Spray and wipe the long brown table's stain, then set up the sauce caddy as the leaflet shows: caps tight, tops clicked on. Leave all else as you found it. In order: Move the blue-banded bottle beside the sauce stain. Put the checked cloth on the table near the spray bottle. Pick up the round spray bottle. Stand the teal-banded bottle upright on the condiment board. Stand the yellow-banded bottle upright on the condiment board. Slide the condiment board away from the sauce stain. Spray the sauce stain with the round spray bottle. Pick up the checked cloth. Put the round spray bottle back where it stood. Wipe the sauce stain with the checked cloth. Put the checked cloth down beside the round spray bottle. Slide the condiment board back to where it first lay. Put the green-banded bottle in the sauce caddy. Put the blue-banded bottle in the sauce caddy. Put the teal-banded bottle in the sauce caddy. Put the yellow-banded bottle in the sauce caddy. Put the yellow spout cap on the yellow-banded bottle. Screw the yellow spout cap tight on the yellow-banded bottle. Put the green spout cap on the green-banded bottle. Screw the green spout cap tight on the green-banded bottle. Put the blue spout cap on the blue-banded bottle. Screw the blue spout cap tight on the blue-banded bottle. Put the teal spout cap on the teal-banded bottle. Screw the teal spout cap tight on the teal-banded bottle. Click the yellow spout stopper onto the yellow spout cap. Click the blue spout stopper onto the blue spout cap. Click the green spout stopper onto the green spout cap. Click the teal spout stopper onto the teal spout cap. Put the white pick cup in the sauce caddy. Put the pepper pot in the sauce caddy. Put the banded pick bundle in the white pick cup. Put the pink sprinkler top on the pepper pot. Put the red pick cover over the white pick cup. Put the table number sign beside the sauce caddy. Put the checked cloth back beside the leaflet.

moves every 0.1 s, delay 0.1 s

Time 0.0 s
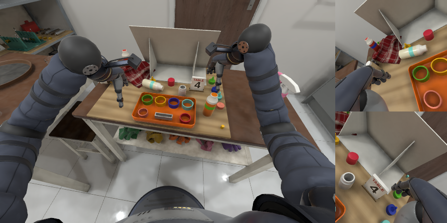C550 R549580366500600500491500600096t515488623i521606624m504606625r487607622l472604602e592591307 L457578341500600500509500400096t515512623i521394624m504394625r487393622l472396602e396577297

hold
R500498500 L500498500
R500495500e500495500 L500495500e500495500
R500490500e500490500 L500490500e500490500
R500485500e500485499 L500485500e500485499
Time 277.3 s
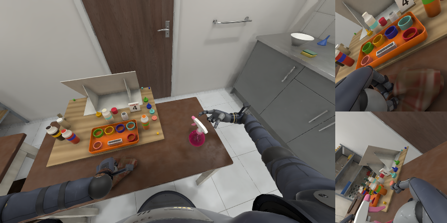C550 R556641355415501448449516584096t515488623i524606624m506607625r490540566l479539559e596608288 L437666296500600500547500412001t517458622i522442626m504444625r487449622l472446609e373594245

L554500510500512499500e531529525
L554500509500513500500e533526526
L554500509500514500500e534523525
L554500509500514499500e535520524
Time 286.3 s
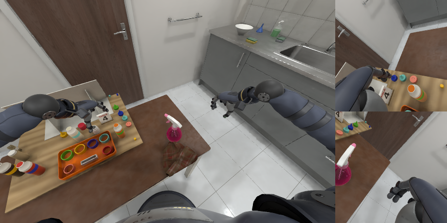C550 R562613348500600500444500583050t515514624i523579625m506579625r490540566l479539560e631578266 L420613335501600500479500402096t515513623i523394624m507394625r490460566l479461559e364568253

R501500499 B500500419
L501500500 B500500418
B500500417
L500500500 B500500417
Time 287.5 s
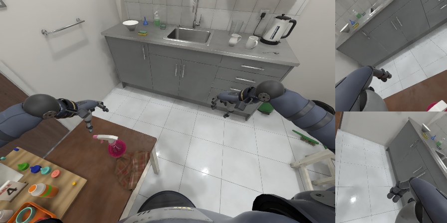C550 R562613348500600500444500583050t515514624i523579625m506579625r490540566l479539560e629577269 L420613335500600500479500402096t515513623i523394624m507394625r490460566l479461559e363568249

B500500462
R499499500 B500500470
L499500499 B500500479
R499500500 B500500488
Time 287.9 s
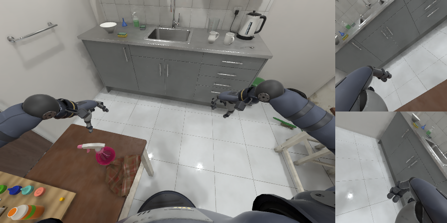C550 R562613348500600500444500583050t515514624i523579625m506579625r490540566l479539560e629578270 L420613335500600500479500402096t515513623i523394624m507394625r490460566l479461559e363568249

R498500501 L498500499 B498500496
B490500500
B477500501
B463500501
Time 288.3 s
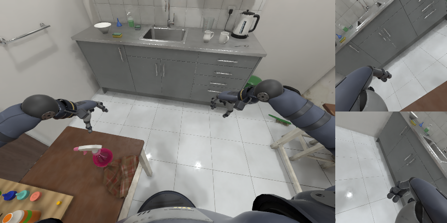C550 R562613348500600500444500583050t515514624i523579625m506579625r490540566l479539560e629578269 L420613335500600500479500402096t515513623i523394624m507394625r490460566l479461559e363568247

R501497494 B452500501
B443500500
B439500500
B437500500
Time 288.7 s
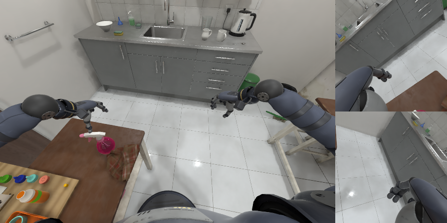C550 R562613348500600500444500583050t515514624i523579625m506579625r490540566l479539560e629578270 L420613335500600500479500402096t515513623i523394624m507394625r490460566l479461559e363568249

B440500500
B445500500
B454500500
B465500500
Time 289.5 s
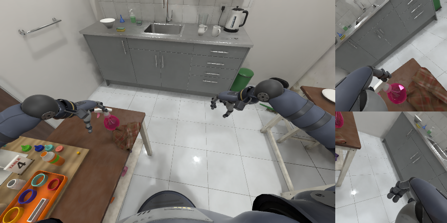C550 R562613349500600501444499583050t515514624i523579625m506579625r490540566l479539560e629578271 L420612335500600500479501402096t515513623i523394624m507394625r490460566l479461559e363568250

B500500521
L499499497 B500500530
R499499498 B500500538
B500500545
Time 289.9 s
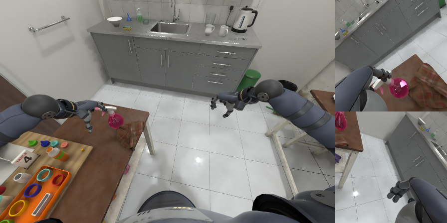C550 R562613348500600500444500583050t515514624i523579625m506579625r490540566l479539560e629578270 L420613335500600500479500402096t515513623i523394624m507394625r490460566l479461559e363568249

R499501502 L499501501 B500500551
R499500501 B500500557
B500500563
B500500568
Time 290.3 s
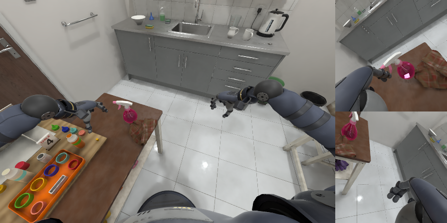C550 R561613348500600500444500583050t515514624i523579625m506579625r490540566l479539560e629578270 L419613335500600500479500402096t515513623i523394624m507394625r490460566l479461559e363568248

R499499500500499500500 B500500573
B500500577
B500500580
L499499499 B500500582
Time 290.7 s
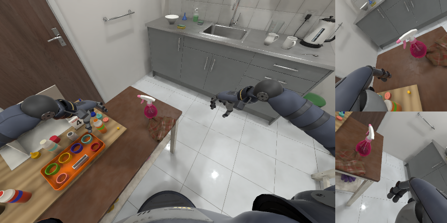C550 R561613348500600500444500583050t515514624i523579625m506579625r490540566l479539560e629578271 L419613335500600500479500402096t515513623i523394624m507394625r490460566l479461559e363568248

B500500584
B500500585
B500500585
B500500584
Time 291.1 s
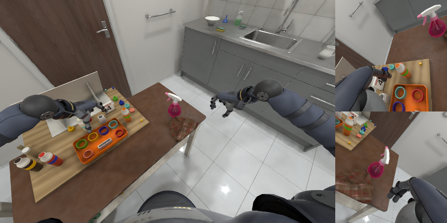C550 R561613348500600500444500583050t515514624i523579625m506579625r490540566l479539560e629578271 L419613335500600500479500402096t515513623i523394624m507394625r490460566l479461559e363567248

B500500582
B500500580
B500500577
B500500573
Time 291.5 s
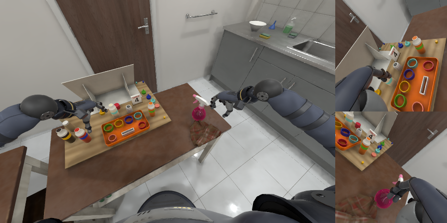C550 R561613348500600500444500583050t515514624i523579625m506579625r490540566l479539560e629578271 L419613335501600500479500402096t515513623i523394624m507394625r490460566l479461559e363567248

L501500500 B500500567
B500500562
B500500556
R501500499 B500500550
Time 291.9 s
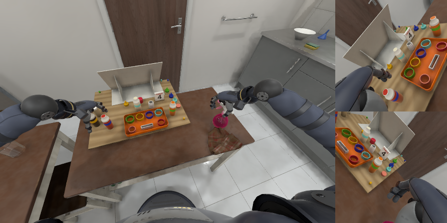C550 R561613348500600500444500583050t515514624i523579625m506579625r490540566l479539560e629578271 L419613335501600500479500402096t515513623i523394624m507394625r490460566l479461559e363568248

B500500543
L501500500 B500500536
B500500528
B500500520
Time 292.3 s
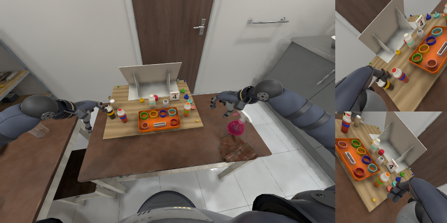C550 R562613348500600500444500583050t515514624i523579625m506579625r490540566l479539560e629578270 L420613335501600500479500402096t515513623i523394624m507394625r490460566l479461559e363568248

R501500500500501500500 L501500501 B500500511
R502500499
hold
hold
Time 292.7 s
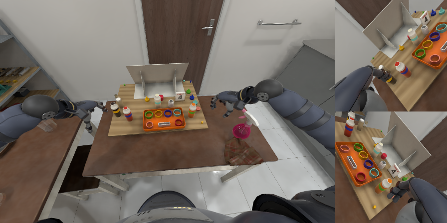C550 R562613348500600500444500583050t515514624i523579625m506579625r490540566l479539560e629578270 L420613335501600500479500402096t515513623i523394624m507394625r490460566l479461559e364568249

hold
hold
hold
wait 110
R502506508500501500500t500504500i500497500m500497500 L495504506500498500500t500494502i500506501m500503500
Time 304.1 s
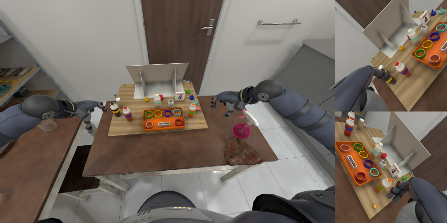C550 R562613348500600500444500583050t515514624i523579625m506579625r490540566l479539560e629578270 L420613335500600500479500402096t515513623i523394624m507394625r490460566l479461559e363568249

R505515516500502500500t500505500i500498500m500498500r500500499l500500499 L490510512500496500500t500490502i500510501m500509500
R507530522500502500500t501514499i500494500m500494499r500500497l500500498 L487524517500494500500i500512501m500512500
R507542525500502500500t500506500i500494500m500494500r500500499l499500500 L485536519500494500500t500491500m500512500
R507548525500502500500t500501500i500498500m500498500r500500501l500500501 L484542519500494500500t500490500i500511500m500512500
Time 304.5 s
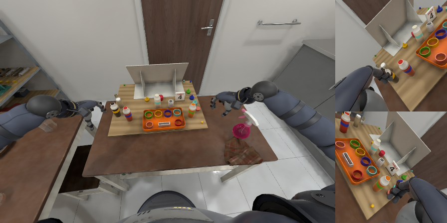C550 R564620354500600500446500584041t515520624i523576625m506576625r490540565l479539559e627582272 L416618340501600500485500401085t515504625i523405626m506402625r490460566l479461559e364570250

R507549524500503500500t500506499i500496499m500496499r500500499l500500499 L484543519500493501500t500490500i500511500m500512500
R508549524501503500500t500500501i500497500m500497500r500500501l501500500 L484543518500493501500t500490500i500510500m500512500
R508548524501502500500t500508501i500489501m500489501 L485543518501494500500t500490500i500511500m500512500
R507548524501502500500t500508501i500490501m500490501 L485542519501494500500t500491500i500511500m500512500
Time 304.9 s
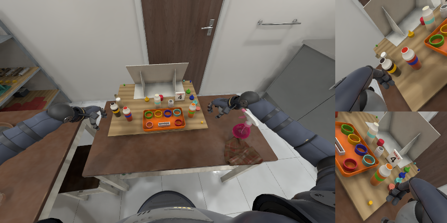C550 R567640364500600499449500586029t515526624i523571625m506571624r490540565l479539559e620592275 L409636348500600499494499400059t515492625i523418626m506417625r490460566l479461559e368579254

R507547524501503500500t500504500i500494500m500495500 L485542519501493500500t500491500i500512500m500512500
R506544521t500505500i500492499m500494500 L485542518500493501500t500490500i500513500m500513500
R505538516501502499500t499504500m500495500 L485541517500494501500t500497500i500506500m500506500
R503531509t500505500i500494500m500495500 L488536514501495500500t500496500i500507500m500506500
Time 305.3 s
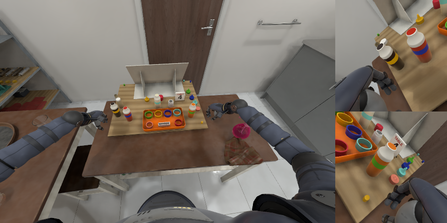C550 R570660374499600499452500588014t515532625i523561626m506562625r490540566l479539559e611601280 L403654356500600499504499400033t515480625i523432626m506433626r490460566l479461559e373588259

R502524504t500505500i500495500m500494500 L491532510501496500500t500494500i500507500m500506500e512512510
R500514501t500505500i500495500m500495500 L495526506
R500505500500500500500t500505500i500495500m500495500 L498520503t500493499i500507499m500506499
Rt500504499i500498499m500498499 L500512500t500493499i500507499m500506499
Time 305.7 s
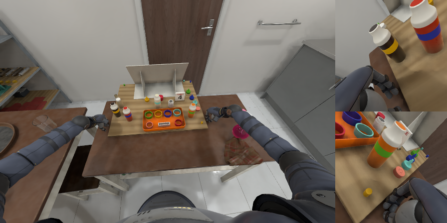C550 R570671377500600500453500588000t515538625i524553626m506554626r490540566l479539559e606605282 L399668361501600500509500400018t515474625i523441626m506441626r490460566l479461559e379594263

Rt501513495i499493497m500494497r500500498l500500499 Lt500494500i500506500m500505500
Rt502521491i497489495m499490495r500500497l500500497 Li500504500m500505500
Rt504528487i496488494m499487493r500500497 Lt500495500i500503500
Rt504527487r500500497l501500497 Lt500494500
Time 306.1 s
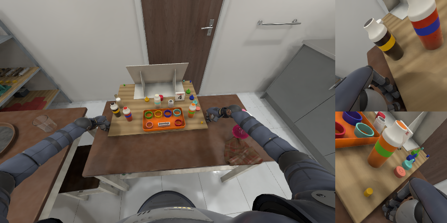C550 R570672377500600500453500588000t514542624i523548625m506550624r490540564l479539558e605605283 L399671361500600500509500400005t515468625i524448626m506447625r490460566l479461559e380595264

Ri498489494r500500497l501501498 Lt500493500m500501500
Rr500500497l501501498 Lt500494500
R500499501r500500497l500500498 Lt500494499
Ri496490495m502492495r500501497l500500498 Lt501490496i499504498m499504498r500500499l500500499
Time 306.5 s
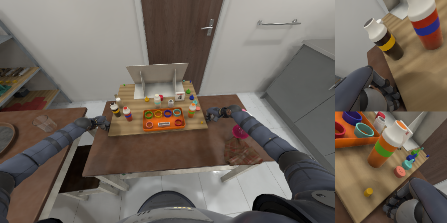C550 R570671377500600500453500588000t514549622i524547624m503547623r490540561l479540555e605605283 L399671361500600500509500400000t515462625i524450626m506449625r490460566l479461559e380595264

R499500501t503513493m501495498l500500498 Lt502483493i498507496m499507496r500500497l500500498
Rm500497499r500501498l500501498 L500501500t503478490i497511495m499511494l501500497
Li497510496r500500497
R499500499r499501499l500501499 L502500500r500500497l501499497
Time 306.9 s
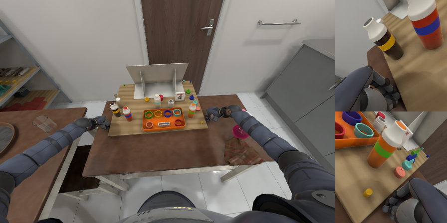C550 R570671377500600500453500588000t515556619i523547624m505540619r490541558l479540552e605605283 L399671361500600500509500400000t515457623i524451625m507451624r491460564l479461557e380596264

R496501499r499501499l500501499 L504501500m497508496r500500497
R494501499 L506502501r500500497l500500498
R493501500r500501499 L507502501m498508495r500500497l500500498
R493500500r500502499 L509501500t503481492l500500498
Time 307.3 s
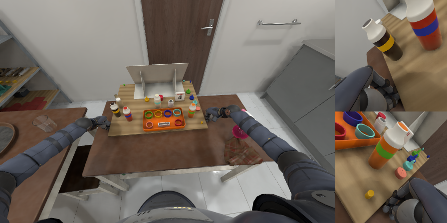C550 R569672377500600500453500588000t513557618i522547624m505540619r490542556l478541551e605605283 L400671361500600500509500400000t515456623i523452625m504453624r491460560l479460554e380596264

R492500499i498491496 L512501500m502507496r499499498l500499498
R490500499r500501500 L514502501
R488500498 L516502501r500499499l500499499
R486500497 L517501501r500499499l500499499
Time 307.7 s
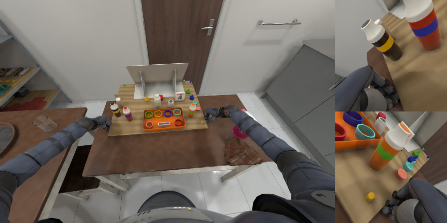C550 R568672377501600500453501588000t513557618i522544623m505540619r490543556l478542551e604605283 L400671361499600500510500401000t515457623i523452625m507453624r490460558l479460552e381596264

R485500496 L518502501
R485500496i498495498 L519502501t502481492r500499499
R485500496 Lm498506497r500498499
R485500496 L520502501i498508496
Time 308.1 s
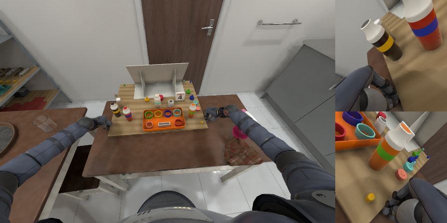C550 R568672377502600500453501588000t513556618i522542622m505540619r490543556l478542551e604606283 L400671361498600500511500401000t516457624i522452625m507453623r490459557l478459551e381597264

R485500496
R485500496 Lt503480491i498509496m498507496
R485500494 L519502500t503480491r499500500
R485500492 L519502497
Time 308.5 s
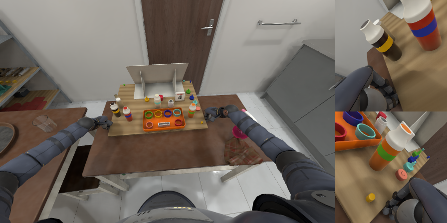C550 R568672377502600500453501588000t513556619i521542622m505540619r490543556l478542551e604606283 L401671361498600500511500401000t514457624i521451625m506454624r490457556l478459551e381597264

R485500489 L519502494
R488500484 L519502490m502504497
R488500479 L520502483
R491503473t506506497i501503501 L520502477t504491495i500511495
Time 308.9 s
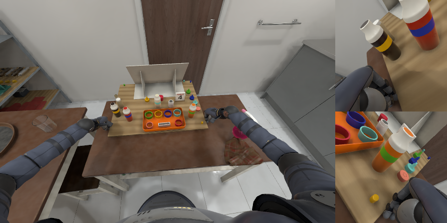C550 R567671374502600501453500588000t512561616i519535618m505539619r490543556l478542551e606606280 L402671358498600500511500401000t513447620i521450625m505458621r489457556l479459551e380597262

R492506468 L520502472m500501500
R502506467 L515501470
R501506465 L515500470t502493497i499505498
R500506464 L518500469
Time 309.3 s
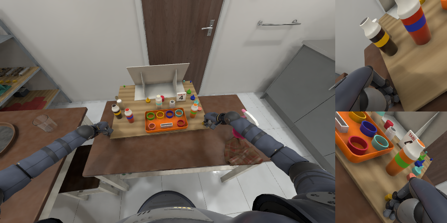C550 R564670363500600501453499588000t514565614i520538619m505540619r490543556l478542551e612605273 L406672349499600500510500401000t515446619i522456623m505460620r489457556l479459551e377596255

R499502466t503500500 L517499469
R499501465 L517499468t502496498i499502499
R498500466 L514500468t501499499i499500499m500498501
R497500467i499497499 L510500469t501500500i499501499
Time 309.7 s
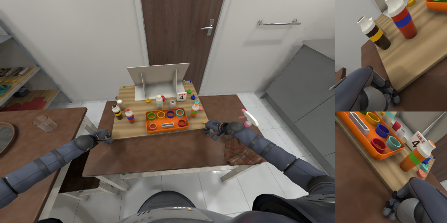C550 R563672348500600500453500588000t515566613i521541621m505539619r490543556l479542551e617603262 L411672335500600500509500400000t516442618i522458622m505460620r489457556l479459551e374594246

R495501468 L508500469t502497498i499503498m500499500
R495500468 L508500470i499503499m500499501
R495500469 L509500471
R496500471 L510500473
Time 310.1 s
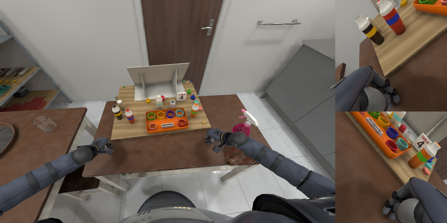C550 R562672334500600500453500588000t514566613i522543622m505539619r490543556l478542551e621601253 L415672322500600500509500400000t515442617i522457622m505460619r489457556l478459551e371592238

R495501473 L510500475
R495500477 L509501479
R495500480 L508501483
R495500484 L508500487
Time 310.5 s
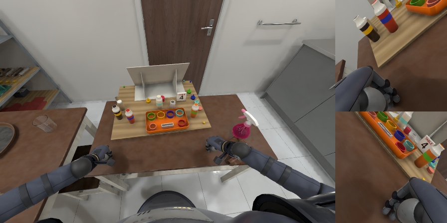C550 R559672323500600500453500588000t514566613i522543622m505539619r490543556l478542551e623599245 L419672311500600500509500400000t515442617i522456623m505461619r489457556l478459551e370590233

R494501489 L508500490
R495500493 L506500494
hold
L501500500
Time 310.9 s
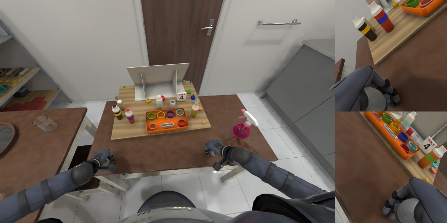C550 R557672317500600500453500588000t514566613i522543622m505539619r490543556l478542551e622599241 L422672307500600500509500400000t515442617i522456623m505461619r489457556l478459551e370591231

hold
hold
R507500500 L493500499
R513499501 L487498499
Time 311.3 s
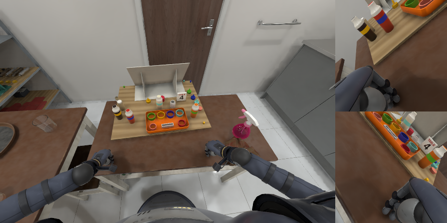C550 R557672317500600500453500588000t514566613i522543622m505539619r490543556l478542551e622599241 L422672307501600500509500400000t515442617i522456623m505461619r489457556l478459551e370591231

R512491501 L488491499
R508483501 L493483499
R504478500 L496478499
R502478500 L498477500
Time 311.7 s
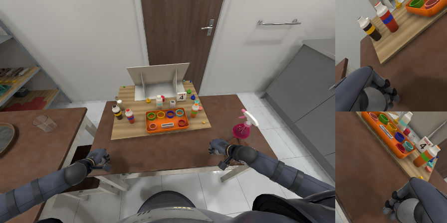C550 R562667317500600500453500588000t514566613i522543622m505539619r490543556l478542551e626593242 L417667306500600500509500400000t515442617i522456623m505461619r489457556l478459551e368585230

R501485500 L499485500
R500494500
L500500500
hold
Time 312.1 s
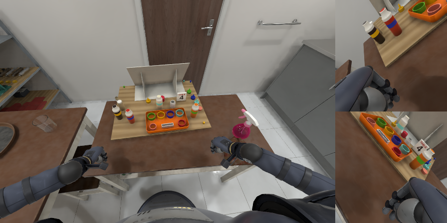C550 R562662318500600500453500588000t514566613i522543622m505539619r490543556l478542551e629589243 L417662306500600500509500400000t515442617i522456623m505461619r489457556l478459551e366580230

R501500503500501500500t504499501i498496498m500501500 L499499503t502497499i499503498m500498501
R508498521500507500500t502483509i501508503m501513506r500499502l500499501 L491497520500498500500t501513506i503489504m501485507r500500502l500500501
R514496541500513500500t500458514i504537507m500536510r500499503l501498505 L483495538500497500500t498545510i504463507m502455510r501503504l500501503
R516496552500516500500t496434512i503556502m500562507r500497508l501497506 L481495548500497500500t500561508i503451504m501442508r501502508l501502507
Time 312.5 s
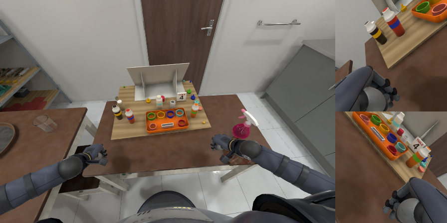C550 R564661324500600500459500591000t515566613i523547624m505541619r490543557l478541551e628590245 L415661312500600500511500401000t515442618i523453624m505459620r490457557l478459552e366581232

R516496553500515500500t494425510i502550501m500563506r500498507l500499506 L482496549i501452501m501437506l500501504
R515496550501513500500t499437504i499535498m502544500l500500504 L484497547500498501500t500546497i498473497r500500504
R513496548501511500500t504474496i498514497m502514497r500500502l500500503 L487497545i498482496m500487497r500500502l500500502
R511499548501508500500t504490498i498507498r500500502 L490500544t500510497r500500502l500500502
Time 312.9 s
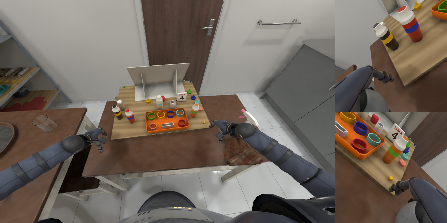C550 R571659345500600500479500598093t512494625i525600626m506603626r490541565l479539559e621600253 L407660332500600499514500401092t515506625i525403627m506396626r490460564l478460557e369587240

R509500548500506500500 L492502544e512513530
R507501547 L494503544l500500501
R505502545 L495502541l501501501
R505502544 L498501524
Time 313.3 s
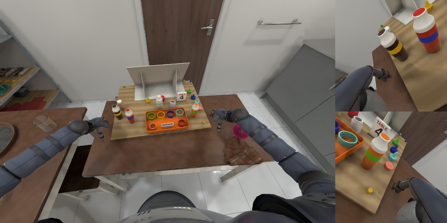C550 R574659366499600499486501599096t515488623i524605624m506606625r490540566l479539560e613605267 L404660351500600499514499401096t515512623i524394624m506394625r490459566l478460559e374593253

R505502541 L499500508
R503500526
hold
hold
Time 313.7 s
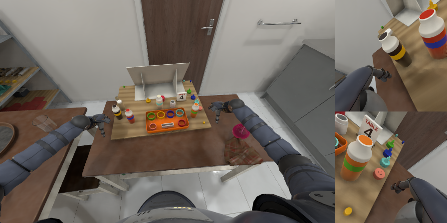C550 R576660380499600499485501599096t515488623i524605624m506606625r490540566l479539560e605606280 L403660355500600500514500401096t515512623i524394624m506394625r490459566l479461559e377595258

hold
hold
hold
hold
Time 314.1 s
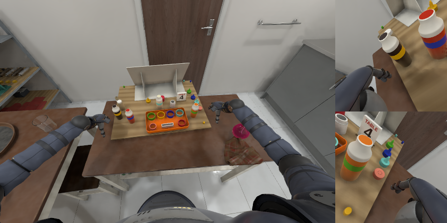C550 R576660380500600500485500599096t515488623i524605624m506606625r490540566l479539560e605606280 L403660355499600500514500401096t515512623i524394624m506394625r490459566l479461559e377595258

R500500500 L499500499
hold
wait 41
R499504502t500509501i500495501m500495500 L500504502t500490502i500508501m500505500
R498508504 L500508505
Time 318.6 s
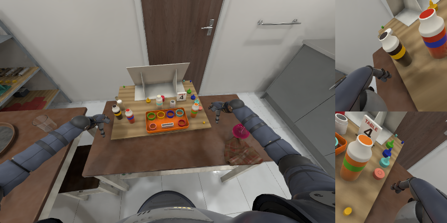C550 R576660380500600500486500599096t515488623i524605624m506606625r490540566l479539560e605606280 L403660355499600500514500401096t515512623i524394624m506394625r490459566l479461559e377595258

R497510505t500508501i500494500m500495500 L500510506t500491501i500507501m500505500
R497510505t500506500i500495500m500495500 L500510506t500495500i500505500m500505500
R498510505501501499500t500506500i500495500m500495500 L501510505t500497500i500505500m500505500
R498510505t500505500i500495500m500495500 L501510504t500496500i500504500m500505500
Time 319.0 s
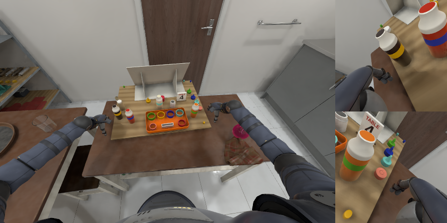C550 R575664381499600500486500599086t515498624i524597625m506600625r490540566l479539560e603608282 L403664357499600500514500401084t515501625i524404626m506400625r490459566l479461559e379597259

R497511503500500500500t500506500i500495500m500495500 L501511503t500495500i500505500m500505500
R498511502t500506500i500495500m500495500 L501512502i500505500m500505500
R498511500t500506500i500495500m500495500 L502512501t500496500i500504500m500505500
R498510499t500505500i500495500m500495500 L502510500t500496500i500505500m500505500
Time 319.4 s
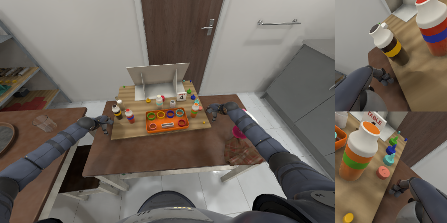C550 R574669383500600500486500599072t515506624i523591625m506593625r490540566l479539560e600609283 L403669359500600500514500401072t515496624i524411625m506407625r490459566l479461559e381600261

R499506499t500505500i500495500m500495500 Lt500496500i500505500m500505500
R500502500t500504500i500495500m500495500 Lt500496500i500505500m500505500
Rt500504500i500495500m500495500 Lt500496500i500505500m500505500
Rt500504500i500495500m500495500 Lt500496500i500505500m500505500
